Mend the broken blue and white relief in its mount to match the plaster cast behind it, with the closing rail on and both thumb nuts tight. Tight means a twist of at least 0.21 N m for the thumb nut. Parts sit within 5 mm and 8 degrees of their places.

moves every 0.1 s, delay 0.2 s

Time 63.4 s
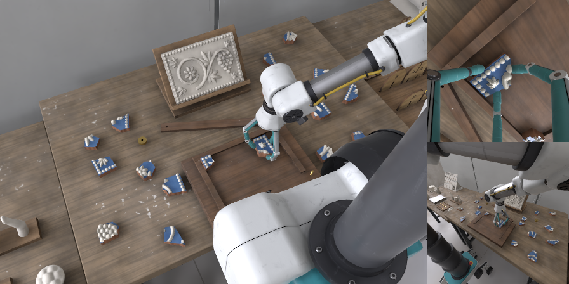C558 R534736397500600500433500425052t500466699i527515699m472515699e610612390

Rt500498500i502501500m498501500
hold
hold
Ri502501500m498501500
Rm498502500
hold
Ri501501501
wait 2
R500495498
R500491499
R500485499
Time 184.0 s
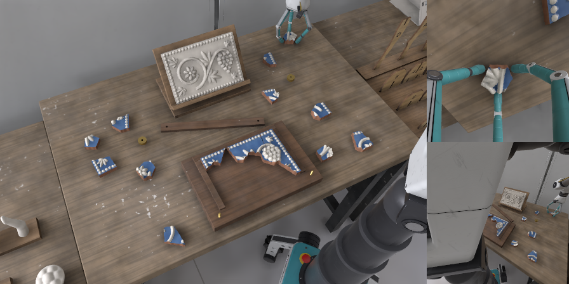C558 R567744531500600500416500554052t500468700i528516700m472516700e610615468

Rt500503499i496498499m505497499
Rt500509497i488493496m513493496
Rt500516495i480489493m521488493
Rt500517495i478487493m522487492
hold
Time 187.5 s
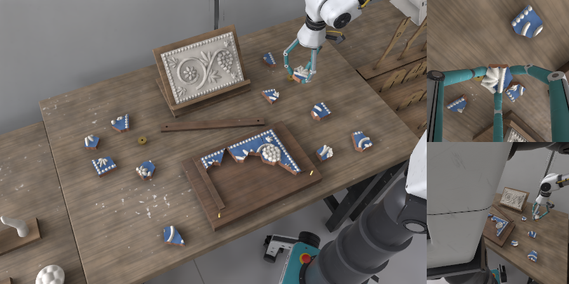C558 R566724461500600500430500429043t500473699i525515699m476515699e643600465

R477499458500477500500
R477500457500477500500
R477500456500477500500e468509506
R477499457500478501500
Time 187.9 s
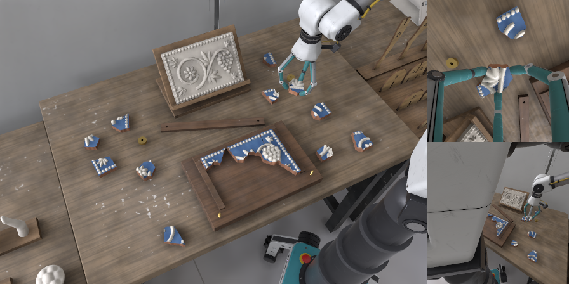C558 R560724447501600499452500412043t500473699i525515699m476515699e636603467

R476497458500478501500
R477498457500478500500
R477498456500477500500e460509501
R477499456500477500500i479486493m521486493
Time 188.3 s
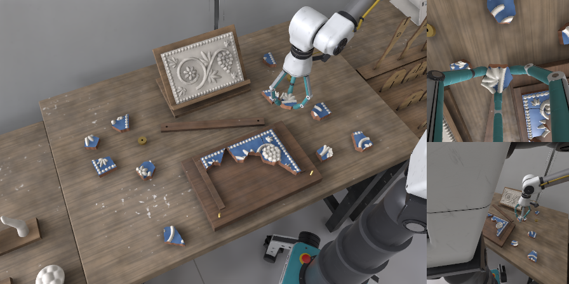C558 R552724433500600500477500403043t500473699i525515699m476515699e624607469

R476498458500477500500
R477499458500477500500
R477499457500477500500
R478499456500478501500e456508492
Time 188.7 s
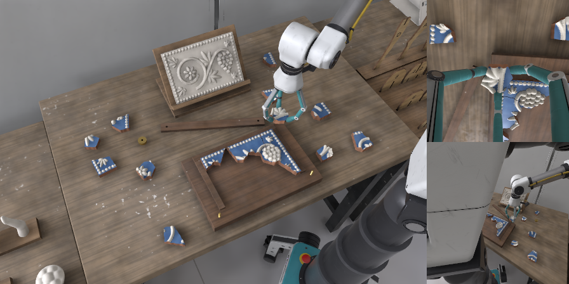C558 R544724418501600500504500400043t500473699i525514699m476514699e608610468

R478499455500478501500
R478499456500478500500
R479499457500477500500
R479499458499477500500
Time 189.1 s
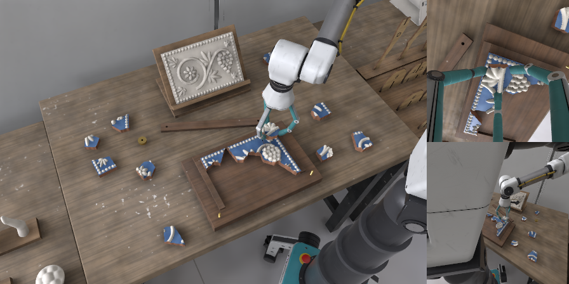C558 R536724403500600500531500405043t500473699i525514699m476514699e592614465

R480500459499477500500
R483503464500477500500
R487505468500478500500
R492507472500478501500
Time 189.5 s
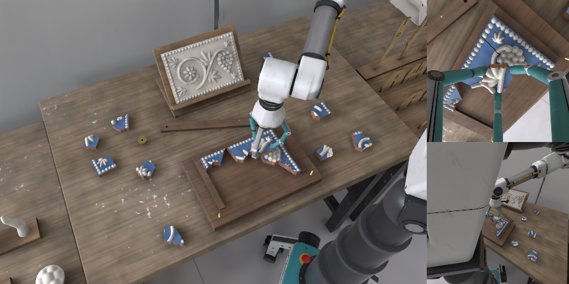C558 R529724389501600500556499417043t500473699i525514699m476514699e576617459

R495507475500480501500
R497505482500484501500e484500491
R498503488500489500500
R499501494
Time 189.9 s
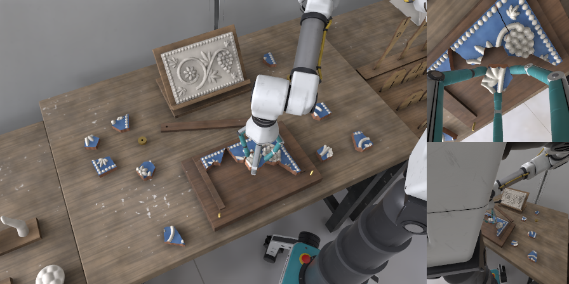C558 R525727379500600500576500434043t500473699i525514699m476514699e565619453

hold
hold
hold
hold
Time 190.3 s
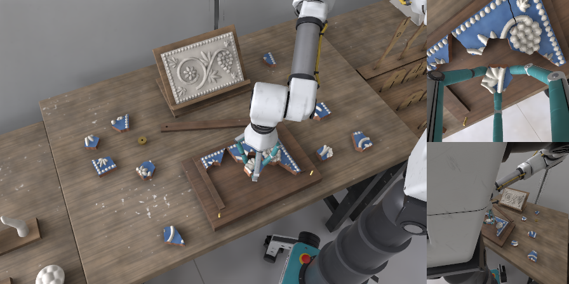C558 R525728376500600500582500442043t500473699i525514699m476514699e562618451

hold
R500500500
hold
hold
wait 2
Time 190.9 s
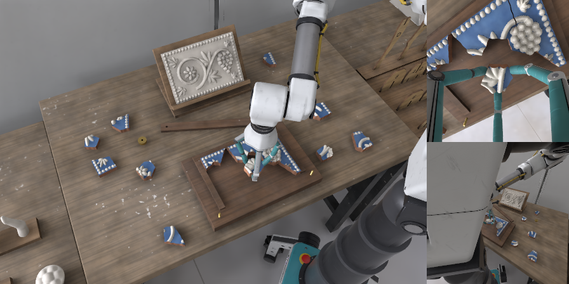C558 R525728377500600500582500442043t500473699i525514699m476514699e562619451

R501506498
R502512497
R502516497
R502514498
R501512499
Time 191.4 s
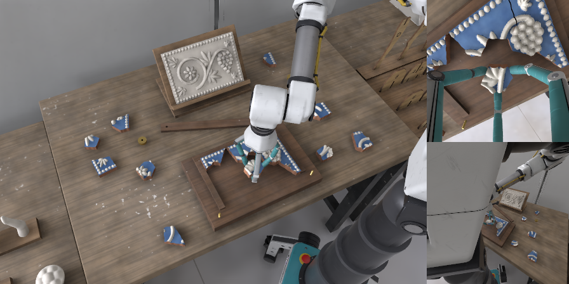C558 R525731376501600500581500442043t500473699i525514699m476514699e562620451

R501510499
R501507499
R501504498
R500502499
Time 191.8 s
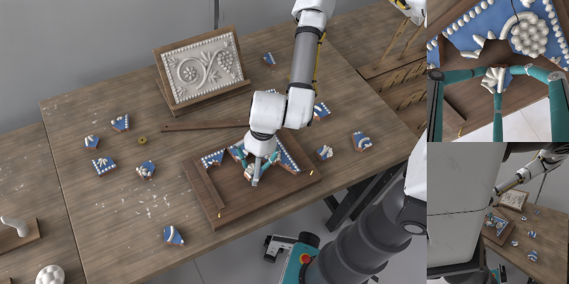C558 R525736376501600500582500442043t500473699i525514699m476514699e562623450

Rt500511498i484489495m515489495
R500500499t500504500i494496499m505496499
Rt500499500i501500500m499500500
Ri501501500m499501500
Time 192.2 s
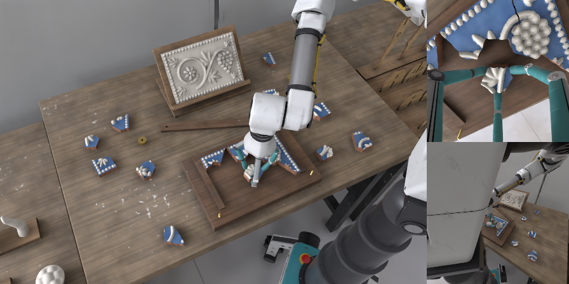C558 R525737376500600500582500442045t500471700i526515700m475515700e562624449

Rt500499500i502501500m499501500
Rt500498500i502501500m498501500
Rt500497500i503501500m497502500
Ri502501500m498501500
Rt500498500m498501500
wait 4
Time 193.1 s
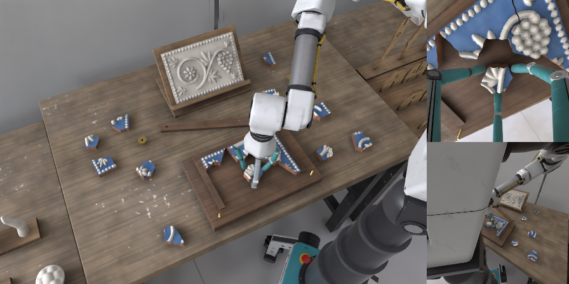C558 R525737376500600500581500442055t500466699i529517700m471517700e562624449

Rt500499500
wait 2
R500495499
R500491498
R500485498
R501482498
R501482499
R501485498500499500500t500502500i497499500m503498500
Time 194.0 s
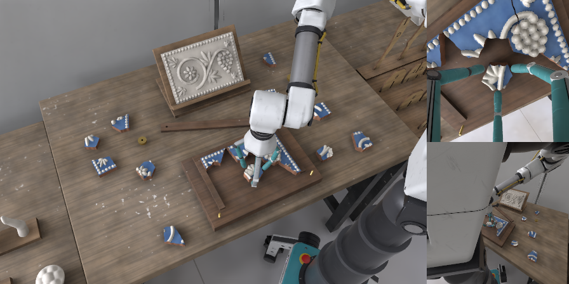C558 R525734376500600500581500442055t500466699i529517700m471517700e562623450

R500490492500497500500t500503500i496498499m504497499
R499494485500495500500t500508499i490494498m510494498
R499497480501494500500t500503500i497498500m503498500
R499499478501494500500t500502500i497498500m503498500
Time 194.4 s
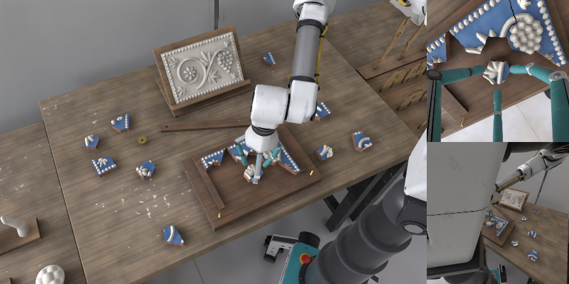C558 R525729375500600500583500444048t500469699i526515699m474515699e562620451

R499500478500494500500t500507499i492495498m509495498
R499501479500495500500t500504500i499499500m502499500
R499505485500496500500t500504499i495497499m505497499
R500511491t500498501i504503502m496503502
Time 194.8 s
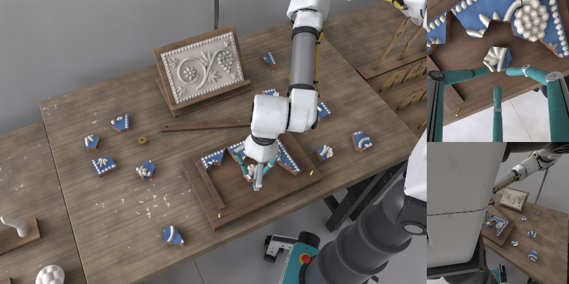C558 R525729368500600500586500450031t500476698i518510698m482510698e557621447

R501515496t500499501m497502501
R501515498
R500513499
R500510499
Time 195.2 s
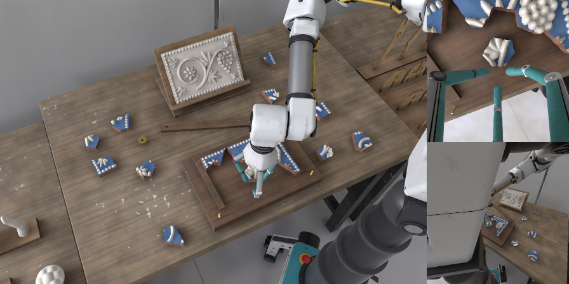C558 R524733365500600501588500452035t500475699i521512699m480512699e554624443

R501506501
R502503503
R501500506
R501499507
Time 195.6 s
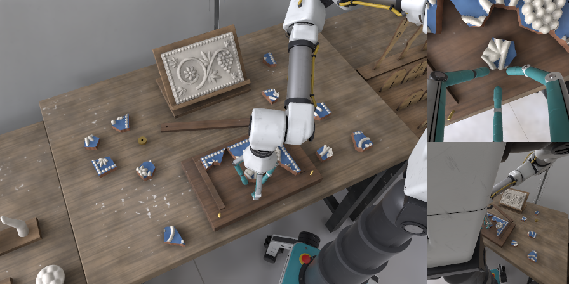C558 R524736365500600501588500452036t500476700i521512699m479512699e554626443

R500498508
R501499509
R501499511
R502500512
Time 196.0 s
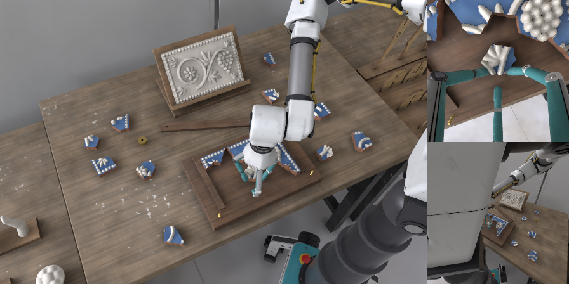C558 R525736368500600500588500452036t500476700i521513699m479512699e556625444

R502499512
R502499510
R501499510
R501499509
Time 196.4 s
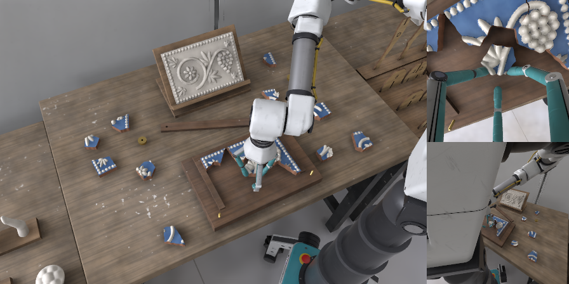C558 R525737373500600500588500452036t500476700i521513699m479512699e559624447

R501499508
R501499506
R501499504
hold
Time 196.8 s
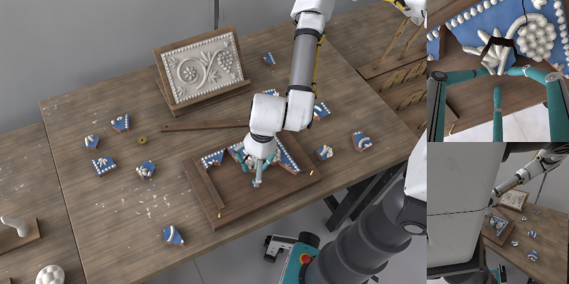C558 R525737376500600500588500452036t500475700i521513700m479512699e561623449

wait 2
R500499500
R500499501
R500499502
R500499502500499500500e501494502
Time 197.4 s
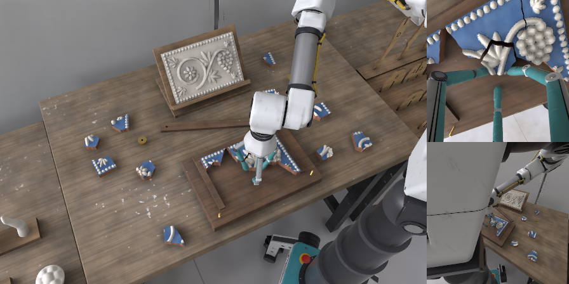C558 R525737377500600500588500452036t500475700i521513700m479512699e562623450

R499499501
R499499501
Ri500499500
hold
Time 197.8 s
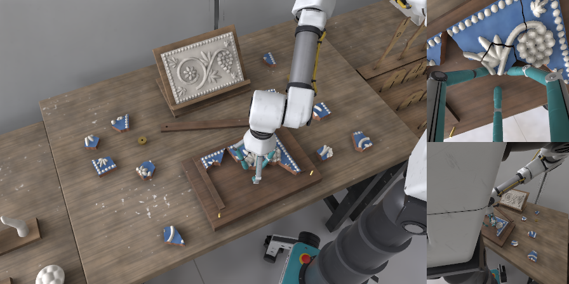C558 R525736378500600500588500453036t500475700i521513700m479512699e562621450

hold
hold
R501499497
R501498496
R500495494i501498500
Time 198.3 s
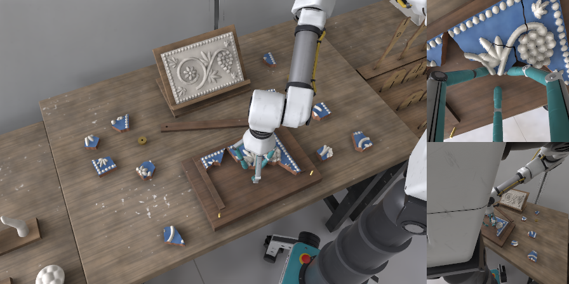C558 R525737378500600500588500453036t500475700i521513700m479512699e562621450

R500491494i500499500
R500484495i500501500
R500479496t500497500i502502500m497501500
R500474497t500492500i507505500m492504500
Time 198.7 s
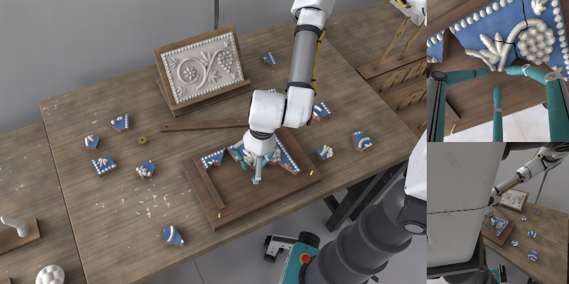C558 R525735377500600500588500453036t500476700i522511700m479512699e561621450

R500472497t500498500i502501500m498501500
R501474499t500495500i505503500m495503500
R500478500t500492500i507504500m493504500
R501487500t500485500i512507500m487508500
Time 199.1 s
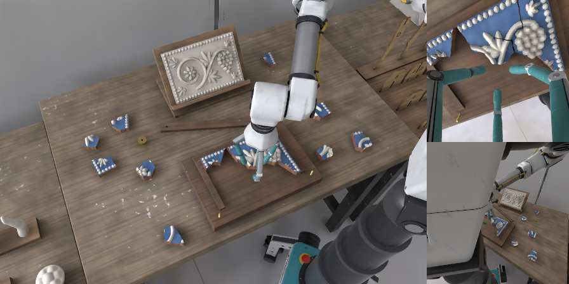C558 R525726376500600500588500453046t500471700i526515700m474515699e561617451

Rt500487500i512507500m488507500
Rt500492500
Rm497502500
hold
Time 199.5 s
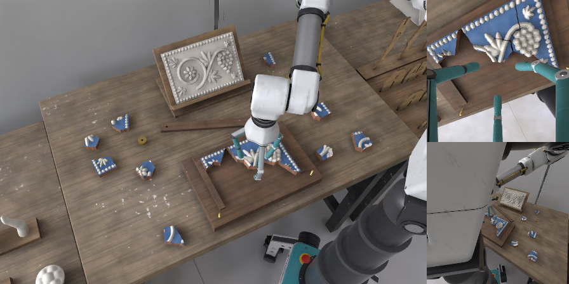C558 R525722377500600500588500453076t500455700i538522700m461522699e561614452

R500499498
R499499498500501500500
R497499496500503500500
R493499492500508500500
R487500487501513500500
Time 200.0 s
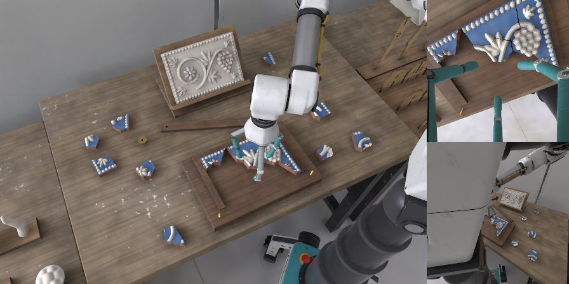C558 R524722377500600500588500452080t500454700i540523700m460523699e561614452

R482500483501518500500
R479500480500520500500
R477500480500522500500
R477501480500522500500
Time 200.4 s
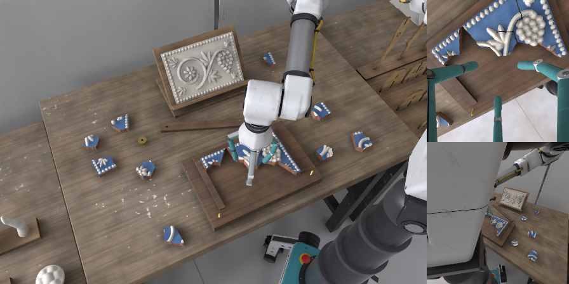C558 R520722373500600501579500439080t500454700i540523700m460523699e558616449

R476501480500522500500
R476501479500522500500
R476500480500522500500
R476500480500522501500
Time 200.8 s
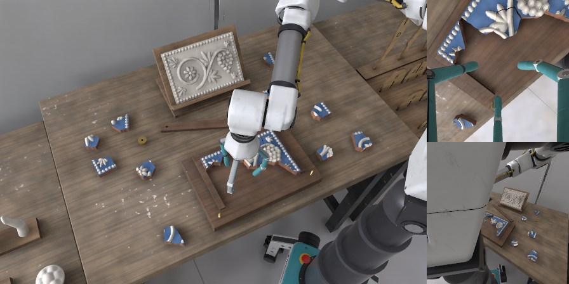C558 R512723366501600500561500420080t500454700i540523700m460523699e552619443

R477500480500522501500e485507482
R477501480500522501500
R476500480500522500500
R475500479500522500500i499500500
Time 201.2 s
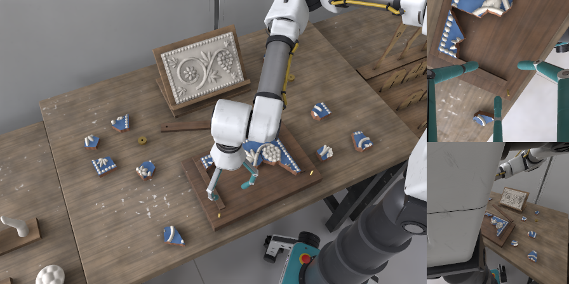C558 R503724359501600500537500407080t500454700i540523700m460523699e546623436

R476500479500522500500
R476500479500522501500
R477500480500522500500
R477500480500522500500
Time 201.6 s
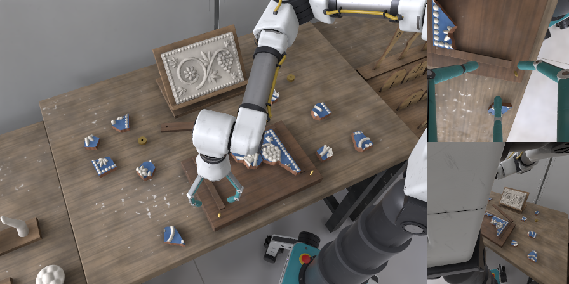C558 R495724352501600500512500401079t500454700i540523700m460523699e541626428

R477500480500522500500
R477501480500522501500
R477501480501522501500
R477501480501522501500
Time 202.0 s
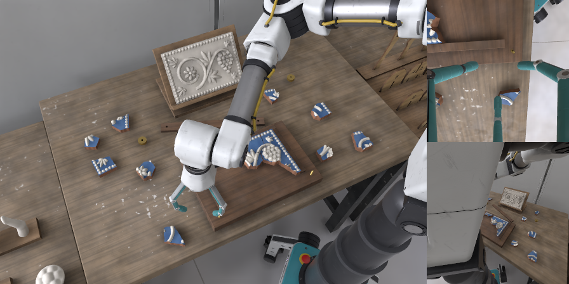C558 R486724345502600499485500401079t500454700i540523700m460523699e537629420

R477502479500522500500
R477505479500522500500
R477508479500522501500e491506470
R476511480500521501500
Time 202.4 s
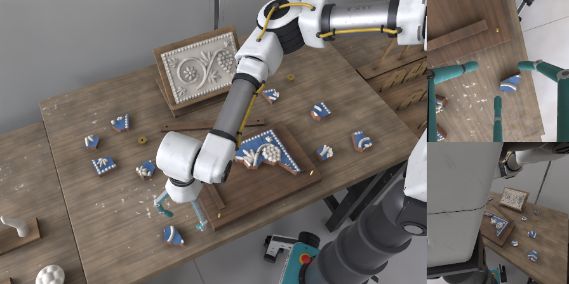C558 R478725338501600500459500409079t500454700i540523700m460523699e533632411

R478512481500520501500
R481512483500518501500
R486508487500513501500
R492504492500508501500
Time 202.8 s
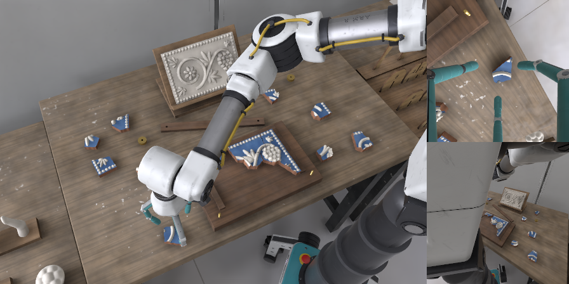C558 R470729332501600499438500422079t500454700i540523700m460523699e530634400

R497501496
hold
hold
hold
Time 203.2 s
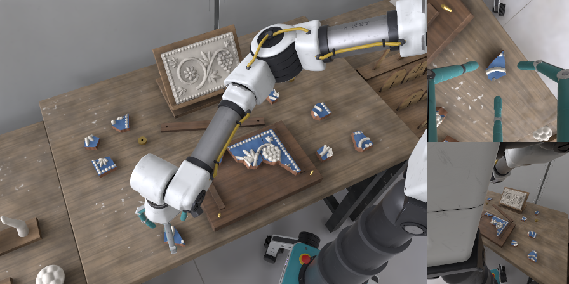C558 R467731329501600499430500428079t500454700i540523700m460523699e530636394

R501501498501500500500t500503500i497498500m503498500
R500504499t500508499i490494499m510494499
R500509499t500505500i496498500m504498500
R500515499t500501500i499499500
R501519499t500506499i494496499m506497499
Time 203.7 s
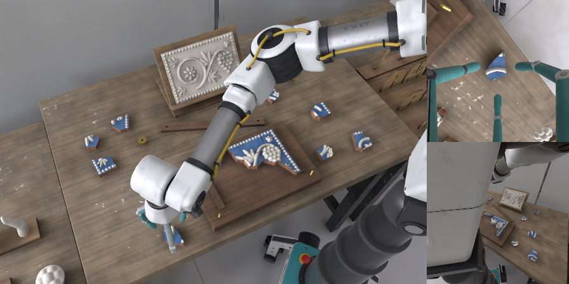C558 R467732329501600500430500428066t500459699i534520699m466520699e530636393

R501521499t500502500i500499500m501499500
R501520499
R501519499i503502501
R501514499
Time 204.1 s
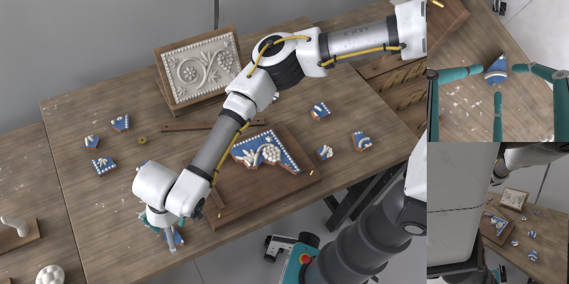C558 R467739329501600500431500428060t500463699i531518699m469518699e531639391

R501510499
hold
hold
hold
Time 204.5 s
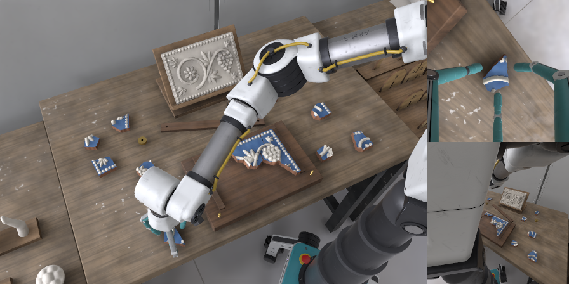C558 R467744329501600500430500428064t500462699i533519700m467519699e532642389

Rt500503500i497498500m502499500
Rt500505500i495497500m504498500
Rt500505500
Rt500505500i495497500m504498500
Rt500505500i495497500m504498500
Rt500505500i495497500m504498500
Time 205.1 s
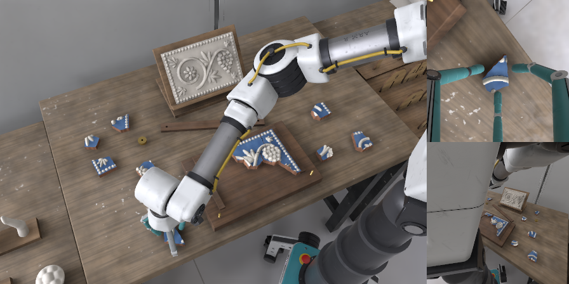C558 R467744329501600500431500428055t500466699i529517700m470517699e532642389

Rt500505500i495497500m504498500
Rt500505500i495497500m504498500
Rt500505500i495497500m504498500
Rt500500499i499500500m504498500
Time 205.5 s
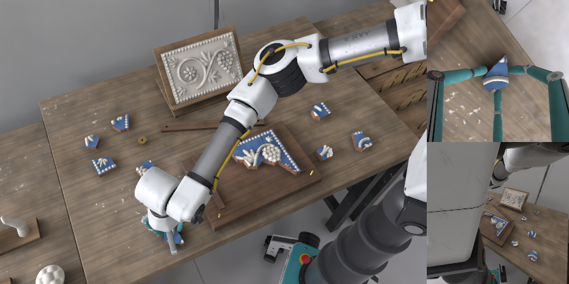C558 R467744329501600500431500428043t500472699i524513700m474515699e532642389

Rt500503499i496497498m503498499
Rt500509498i488493496m510493497
Rt500516496i481489493m516490494
Rt500515496i483490494m516490495
Rt500512497i486490496m514491496
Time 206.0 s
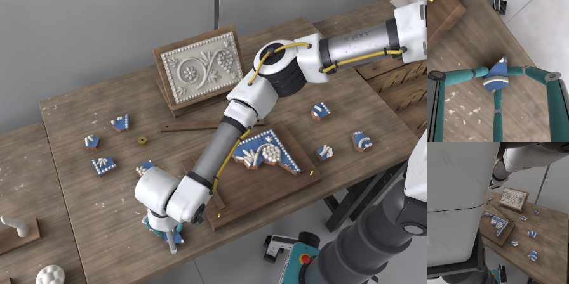C558 R467744329501600500430500428038t500474699i521512699m477514699e532642389

R501499498i487490496m513491496
hold
hold
R500493499
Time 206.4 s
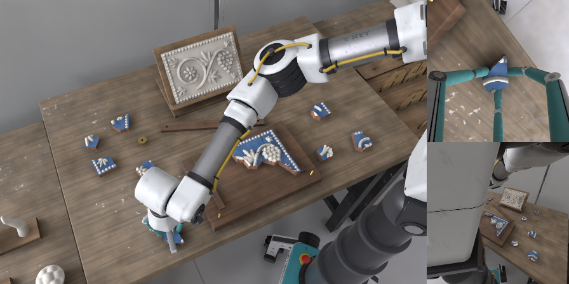C558 R467744329501600500430500428036t500475699i520512699m478514699e532642389

R501485500
R504470504500497500500e495485519
R508458509500493500500
R512457513500488500500
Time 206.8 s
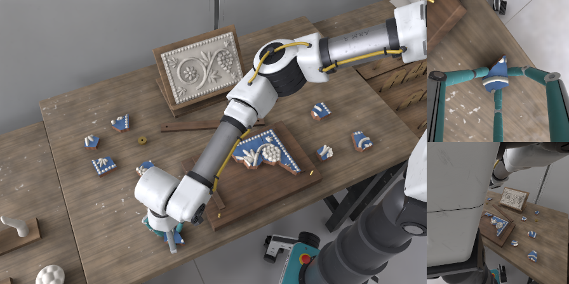C558 R467742329500600500431500428036t500475699i520512699m478514699e531641389

R515465513500484500500t500513497i486489495m514490496
R515479513500481499500t500514496i484488494m516488495
R514489512500478499500t500516495i482486493m518487494
R513496512500477499500t500517495i481486493
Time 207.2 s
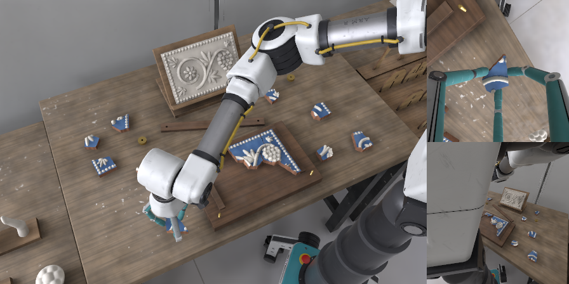C558 R470729333500600500440499420036t500475699i520512699m478514699e531635400

R513498512500477500500
R514498512500477500500e503491516
R514498512501477500500
R514498512500477499500m518486493
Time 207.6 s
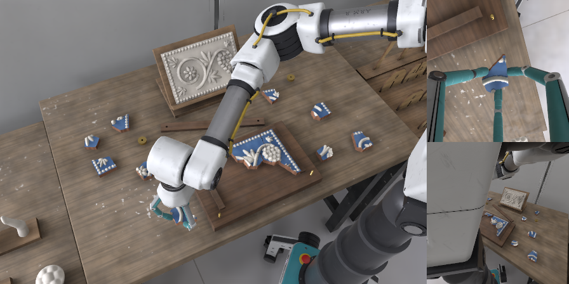C558 R475727338500600499463500407036t500475699i520512699m478513699e532632407

R513499512500477499500
R513498513500477499500
R513498513500477500500
R513498513500477500500
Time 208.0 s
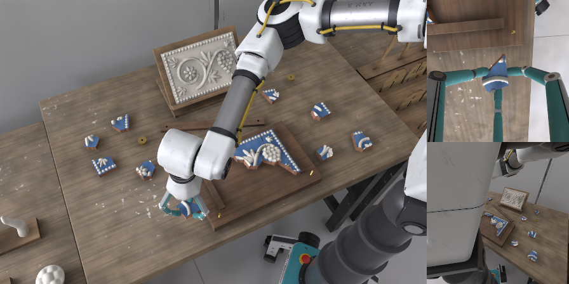C558 R479726342501600500490500401036t500475699i520512699m478513699e533629413

R513498513500477500500
R513498513500477500500
R513499514501477500500
R513499514501477500500
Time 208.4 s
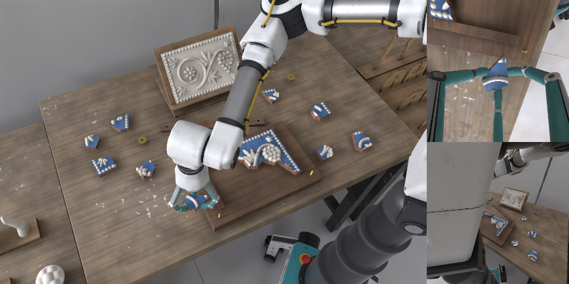C558 R484726348501600500518499402036t500475699i520512699m478513699e536627419

R513499513500477500500e506489515
R513498512500477500500
R513498512500477500500i482485493m517485493
R513498512500477500500
